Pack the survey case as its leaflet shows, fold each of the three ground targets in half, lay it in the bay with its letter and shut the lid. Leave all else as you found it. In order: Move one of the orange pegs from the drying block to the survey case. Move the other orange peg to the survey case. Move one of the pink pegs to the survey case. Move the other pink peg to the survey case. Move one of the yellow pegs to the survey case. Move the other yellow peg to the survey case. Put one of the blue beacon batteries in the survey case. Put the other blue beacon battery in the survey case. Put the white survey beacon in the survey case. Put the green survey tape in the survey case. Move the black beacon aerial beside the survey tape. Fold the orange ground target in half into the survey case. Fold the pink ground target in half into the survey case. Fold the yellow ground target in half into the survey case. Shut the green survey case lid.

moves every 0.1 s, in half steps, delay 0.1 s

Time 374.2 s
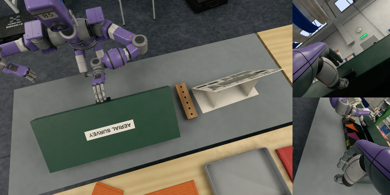C568 R327701368500600500598500482017t515530624i521563625m504563625r487563622e253695405 L433696329523543413489590542050t515474625i522408627m505409630r487408624e485699420

L501500502486498496500i501495499m500495500r499495499
L499500502488500497500i501495499m500495500r499495499
L499500502492500498500i501495499m500495500r499495499
Li500495499m500495500r500495499
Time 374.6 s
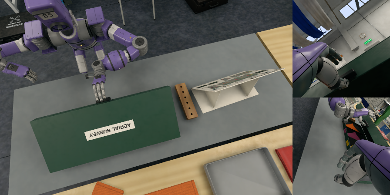C568 R327701368500600500598500482017t515530624i521563625m504563625r487563622e253695405 L433696330524534409491594533058t515474625i523401625m504402630r486400623e485702420

L500498500498500499500i500495499m500495499r500495499
Li500495499m500495499r500495499
Li500495499m500495499r500495499
Li500495498m500495499r500495499
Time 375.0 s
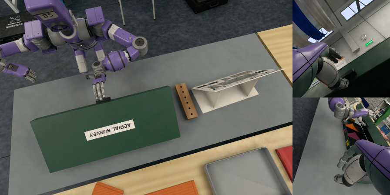C568 R327701368500600500598500482017t515530624i521563625m504563625r487563622e253695405 L433696330524533409492595532064t515474625i523395624m504396630r486395621e485702420

Li500498499m500495499r500495498
Li500498499m500495499r499495498
Li500498500m500495499r499495498
Li499498499m500498499r501495498
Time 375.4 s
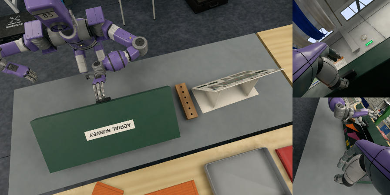C568 R327701368500600500598500482017t515530624i521563625m504563625r487563622e253695405 L433696330524533409492595532067t515474625i523394624m504390628r486388619e485702420

Li500498499m500495498r500495498
Lm500495498r500495498
Li501497499m500495498r499495498
Lm500495498r499495498
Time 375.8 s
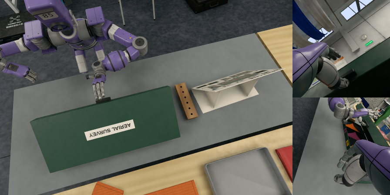C568 R327701368500600500598500482017t515530624i521563625m504563625r487563622e253695405 L433696330524533409492595532072t515474625i523391623m504383626r486381617e485702420

Li501498499m500495498r499495498
Li500498499m500495498r499495497
L501500498i500498499m500495498r500495497
Li500498499m500495498r500495497
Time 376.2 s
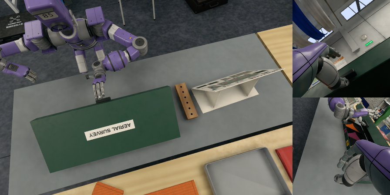C568 R327701368500600500598500482017t515530624i521563625m504563625r487563622e253695405 L433696330524533409492595532077t515474625i523388621m504377624r484375614e485702420

Li500498499m500495498r500496497
Lm500495498r499496497
Li500498499m500495497r499496497
Lm500495497r500496497
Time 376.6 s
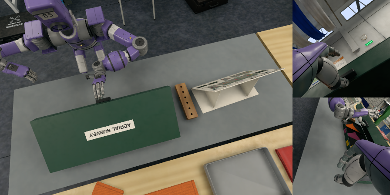C568 R327701368500600500598500482017t515530624i521563625m504563625r487563622e253695405 L433696330524533409492595531081t515474625i523386620m504371621r484369610e485702420

Li500498499m500495497r500496497
L499502502i500498499m500495497r500496497
L499504504502500501500m500495497r500496497
L498508506504500501500i500498499m500495497r500496497
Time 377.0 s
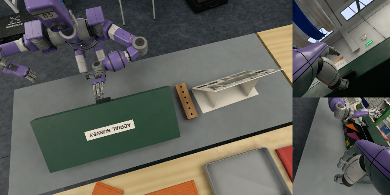C568 R327701368500600500598500482017t515530624i521563625m504563625r487563622e253695405 L433696330524533409492595532084t515473625i523383619m504364617r484364606e485703420

L497512510504500501500m500495497
L497518512506500502500i500498499m500496497
L497522512506500502500m500497497r500499499
L497522510508500502500i500498499m500498498e501498504
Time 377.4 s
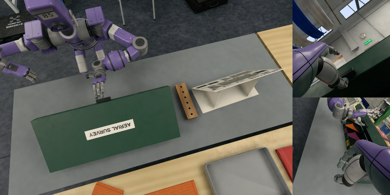C568 R327701368500600500598500482017t515530624i521563625m504563625r487563622e253695405 L433699331524535410491594534086t515471625i524381618m504359614r484360603e486703421

L497522510508500502500m500497497e501498502
L497522510508500502500i500498499m500496497e501502502
L500524508508500502500m500497497r500500499e501506502
L500518506506500502500i501498499m500498498
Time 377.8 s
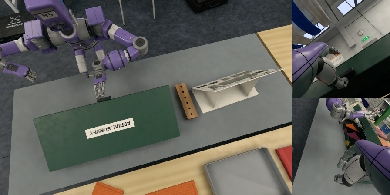C568 R327701368500600500598500482017t515530624i521563625m504563625r487563622e253695405 L432704334523541412489591540089t515471625i524379617m504354610r484360603e486704422

L498522506506500502500r500501500
L497522505508500502500i500498499
L496524507508500502500i500498499r500501501
L496524507506500502500r500501501
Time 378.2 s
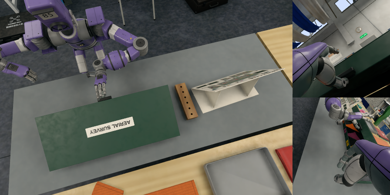C568 R327701368500600500598500482017t515530624i521563625m504563625r487563622e253695405 L432709335523546414488589544091t515471625i524377616m504353608r484361603e486705422

L498524506506500502500i500498499
L498524506508500502500i500498499
L498524506508500502500i500498499
L499524504506500502500t501498499i500498499e499500502
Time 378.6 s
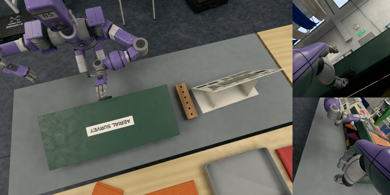C568 R327701368500600500598500482017t515530624i521563625m504563625r487563622e253695405 L431714337522550416487587548092t515472625i524375614m504353608r484362603e486707422

L499524504506500502500i500498499
L499524504508500502500
L499526504508500502500i500498499
L499524504506500502500
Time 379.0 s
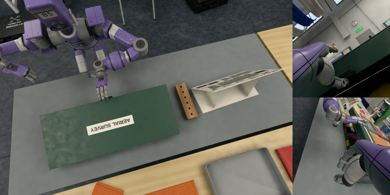C568 R327701368500600500598500482017t515530624i521563625m504563625r487563622e253694405 L431719338521554418486584552093t515472624i524374614m504353608r484362603e486708423

L499522504506500502500
L499522504508500502500i500498499
L499524502508500502500
L499524502506500502500i500498499
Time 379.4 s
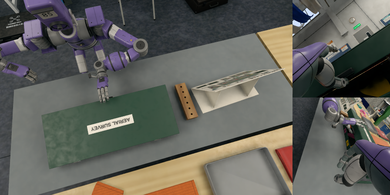C568 R327701368500600500598500482017t515530624i521563625m504563625r487563622e253694405 L431724339521558421485582556095t515472624i524371612m504353608r484362603e486710423

L502522501506500502500
L502520501506500502500e501498498
L500518500506500502500i500498499
L498512499
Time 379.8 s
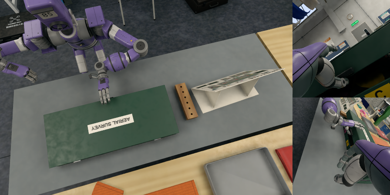C568 R327701368500600500598500482017t515530624i521563625m504563625r487563622e253694405 L431729339520561424484579559095t515472624i525370611m504353608r484362603e486711423

L500508500502500501500i500498499
L500504500502500501500
hold
Li501498499
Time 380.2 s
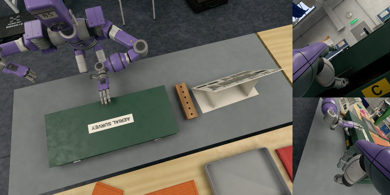C568 R327701368500600500598500482017t515530624i521563625m504563625r487563622e253694405 L431731340520563425484578561096t515472624i525368609m504353608r484362603e486711423

hold
Li500498499
hold
hold
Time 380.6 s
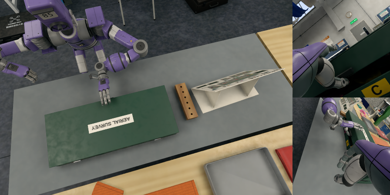C568 R327701368500600500598500482017t515530624i521563625m504563625r487563622e253694405 L431731340520563425484577561096t515473624i525367608m504353608r484362603e486711423

L500500500i500498499
L500502500i500498498
L499506502502500501500
L499508502
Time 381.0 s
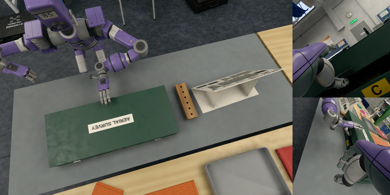C568 R327701368500600500598500482017t515530624i521563625m504563625r487563622e253694405 L431731340520563425484578561096t515473624i525365607m504353608r484362603e486711423

L499510502502500501500i501498499
L499510502502500501500
L499510502504500501500
L500510500504500501500i500498498
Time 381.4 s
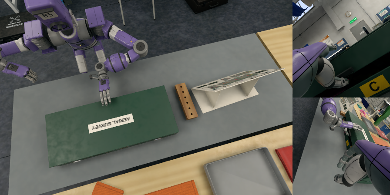C568 R327701368500600500598500482017t515530624i521563625m504563625r487563622e253694405 L431734340519564426483577562096t515472624i526365606m504353608r484362603e486712423

L500510500504500501500
L500510500i500498498
L500510500504500501500
L500512500i500498498
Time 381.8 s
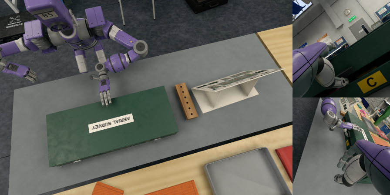C568 R327701368500600500598500482017t515530624i521563625m504563625r487563622e253694405 L431736340519566427483575564096t515472624i526363605m504353608r484362603e486713423

L500512500
L500512500502500501500
L498510499
L498510499
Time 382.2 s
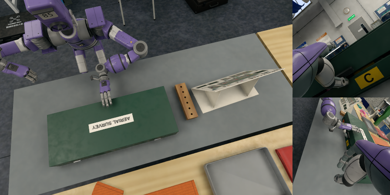C568 R327701368500600500598500482017t515530624i521563625m504563625r487563622e253694405 L431739340519568429482574565096t515473624i526362603m504353608r484362603e485714423

L500510500
L500508500
L500506500502500501500
hold
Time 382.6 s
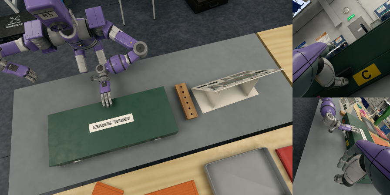C568 R327701368500600500598500482017t515530624i521563625m504563625r487563622e253694405 L431741340519568429482574565096t515471624i526362603m504353608r484362603e485715423

L500502500e501494498
Le501494498
hold
hold
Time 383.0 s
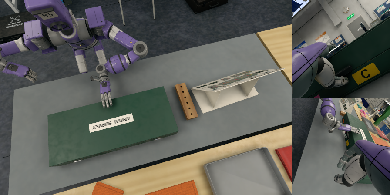C568 R327701368500600500598500482017t515530624i521563625m504563625r487563622e253694405 L431741340518568429482573566096t515470624i526362603m504353608r484362603e485714423

L498500506
L497500512
L495500519
L493498525
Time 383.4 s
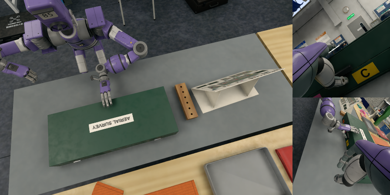C568 R327701368500600500598500482017t515530624i521563625m504563625r487563622e253694405 L430741342518568429482573566096t515470624i526362603m504353608r484362603e485715424

L493490525504500501500
L494478521508500502500
L497466512510500503500e505470497
L499458504512500503500
